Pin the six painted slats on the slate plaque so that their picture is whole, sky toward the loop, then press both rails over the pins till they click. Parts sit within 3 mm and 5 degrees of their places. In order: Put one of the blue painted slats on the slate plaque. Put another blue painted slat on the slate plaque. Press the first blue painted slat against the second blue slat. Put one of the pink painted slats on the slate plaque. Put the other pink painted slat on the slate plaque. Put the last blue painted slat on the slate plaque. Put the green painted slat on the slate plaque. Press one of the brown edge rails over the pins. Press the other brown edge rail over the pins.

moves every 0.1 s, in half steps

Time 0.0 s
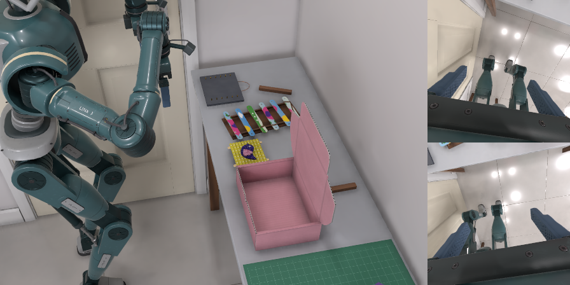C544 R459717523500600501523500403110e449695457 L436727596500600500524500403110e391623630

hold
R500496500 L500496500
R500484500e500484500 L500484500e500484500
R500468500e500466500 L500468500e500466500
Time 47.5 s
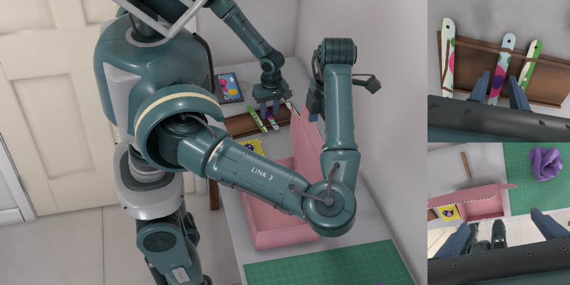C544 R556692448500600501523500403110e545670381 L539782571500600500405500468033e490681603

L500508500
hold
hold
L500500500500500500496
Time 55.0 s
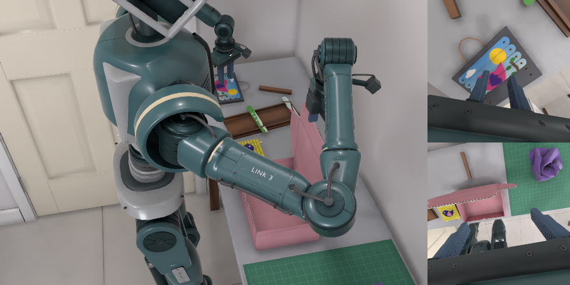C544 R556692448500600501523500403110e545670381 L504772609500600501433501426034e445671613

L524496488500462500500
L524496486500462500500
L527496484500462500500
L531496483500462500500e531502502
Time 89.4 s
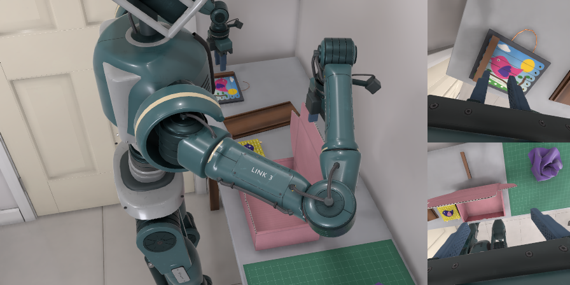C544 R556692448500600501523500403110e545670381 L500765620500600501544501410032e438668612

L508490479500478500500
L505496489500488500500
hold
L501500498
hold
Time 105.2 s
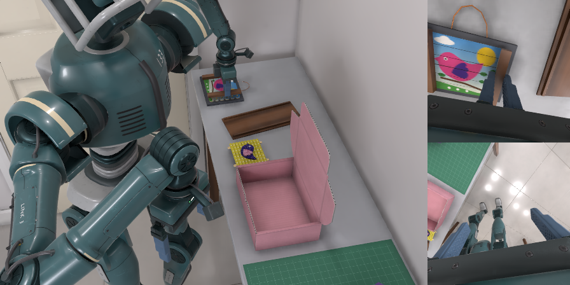C544 R482692385501600500446501416110e427670346 L504778598500600500518501402015e476654595

hold
hold
L500502500
L500504500
L500506500
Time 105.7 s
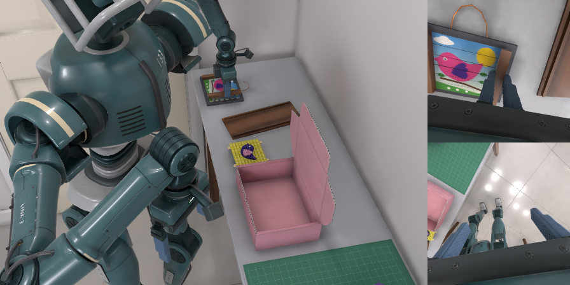C544 R482692385501600500446500416110e426670346 L504778598500600501518501402015e477654595

L500506500
L500508500
L500508500
L500508500
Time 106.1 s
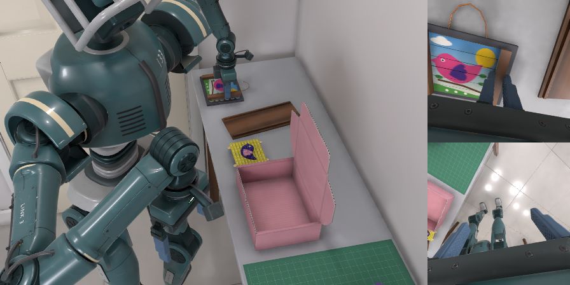C544 R482692385501600500446500416110e426670346 L504780598500600500518500402015e478655596

L500510500
L502508501
L500506500
hold
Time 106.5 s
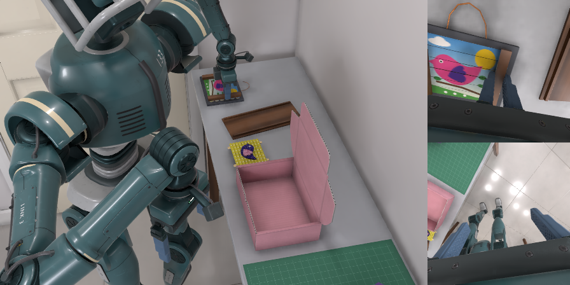C544 R482692385501600500446501416110e427670346 L504781598500600501518501402015e479656596

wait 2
L500504500
L500506500
L500508500
L500510500
L500514500
L500516500
L500518500
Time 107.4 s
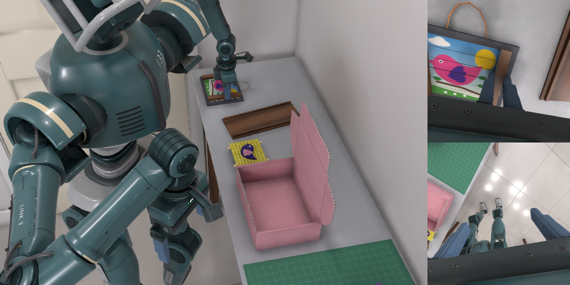C544 R481692384501600500446501416110e426670346 L504782598500600501518501402015e479657596

L500520500
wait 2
L501518498
L501514498
L501510498
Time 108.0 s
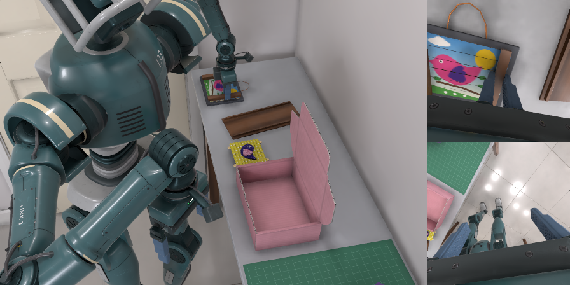C544 R481692385501600500446501416110e426670346 L504782598500600501518501402015e479656596

L501506498
L501504498
L501500498
L501496498
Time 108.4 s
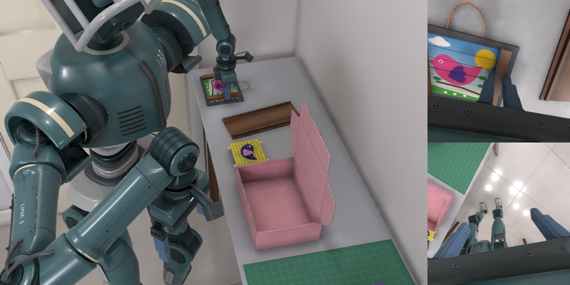C544 R482692385501600500446500416110e427670346 L504782598500600501518501402015e479656596

L501494498
hold
L500494500500500500500
L499496502
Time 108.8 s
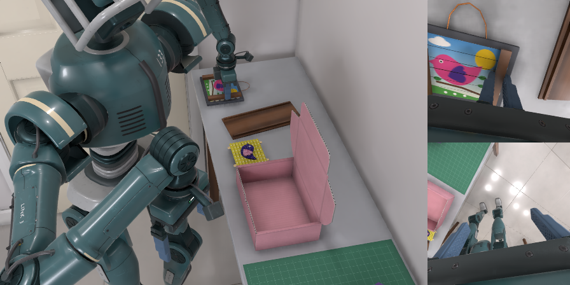C544 R482692385501600500446500416110e427670346 L505781597500600500518500402015e478656596

hold
hold
L499500502
hold
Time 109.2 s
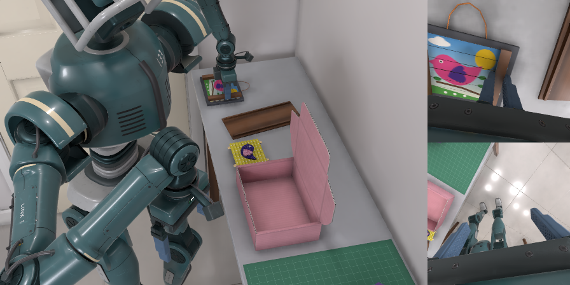C544 R482692385501600500446500416110e427670346 L505781598500600500518500402015e478656596

L499502502
L500502500500500500521
hold
hold
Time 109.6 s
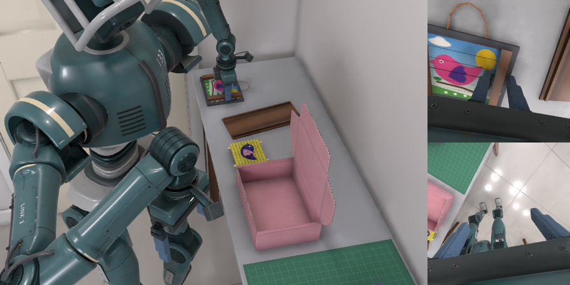C544 R482692385501600500446500416110e427670346 L505781598500600500518500402035e479656596

hold
L500500500500500500504
L498490499
L498476499500500500512
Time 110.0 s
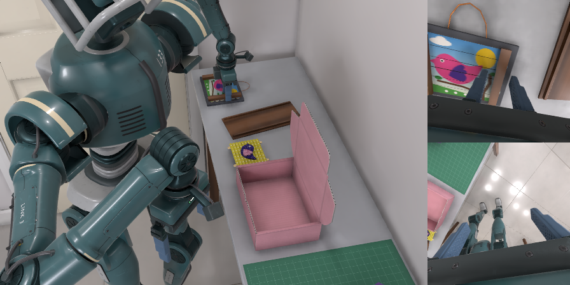C544 R482692385501600500446500416110e427670346 L504780598500600500518500402045e478655596

L501462498
L502450494500500500517
L504436486e463454490
L505430474500500500519
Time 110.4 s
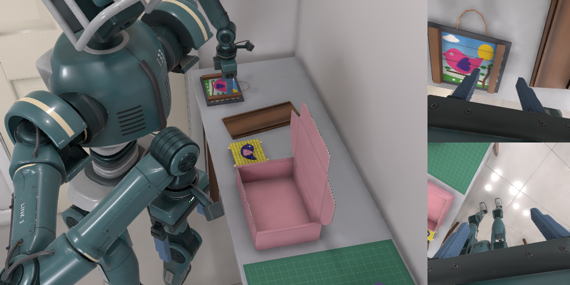C544 R482692385501600500446500416110e427670346 L505767595500600501519501402070e472647594

L508430461
L511432449500500500519
L514440438e506444479
L514448431498500499517e516452479
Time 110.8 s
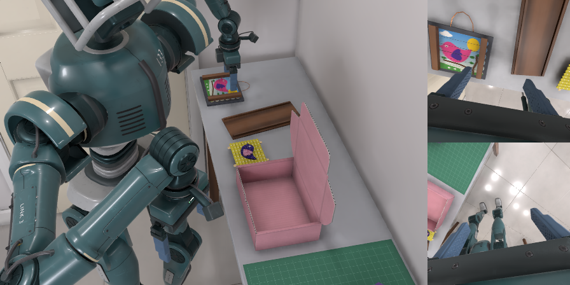C544 R482692385501600500446500416110e426670346 L508753584500600501518501402098e470635590

L513462433e510470486
L513472441500500500507e502486492
L510480455
L506486469
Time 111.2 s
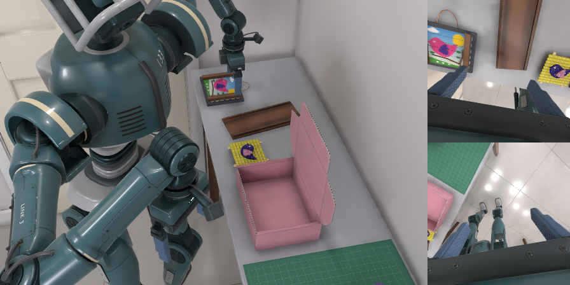C544 R482692385501600500446500416110e427670346 L510747572500600501519501402110e471630587

L504494485
L502498494
hold
L500500500
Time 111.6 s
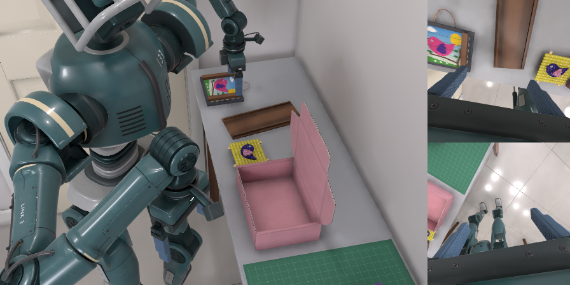C544 R482692385501600500446500416110e427670346 L511747571500600501518501402110e471630587

hold
hold
hold
hold
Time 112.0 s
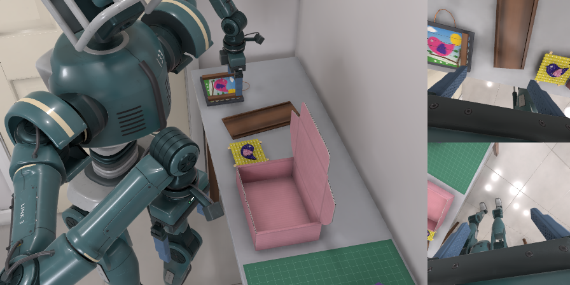C544 R482692385501600500446500416110e427670346 L511747571500600501519501402110e471630587

done
